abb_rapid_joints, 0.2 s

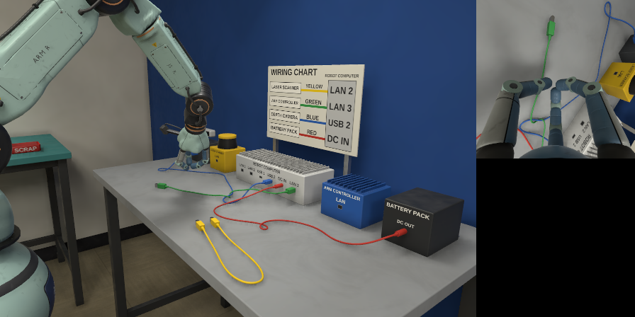R joints -12 30 100 47 37 -41, 514 231 95, 13 50 -86, 94 21 26, 6, tips 0 -15 143, 8 4 141, -7 5 141. Torso joints 280. Base. Camera 18 -729 381, 56 79 -24, 82 -58 0
MoveAbsJ [-12.0,29.9,100.4,46.6,37.3,-41.2], vmax, fine, tool0;
g_MoveTo 5.8;
Set_thumb [0.0,-15.0,142.6];
Set_index [7.8,4.5,141.2];
Set_middle [-7.5,4.6,141.3];
Set_torso [280.0];
Set_base [0.0,0.0,0.0];

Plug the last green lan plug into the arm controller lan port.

MoveAbsJ [-12.0,33.2,97.6,49.4,43.5,-50.6], vmax, fine, tool0;
g_MoveTo 26.3;
Set_thumb [0.0,-21.3,146.2];
Set_index [18.8,11.0,146.5];
Set_middle [-18.8,10.2,146.6];
Set_base [0.0,0.2,0.0];
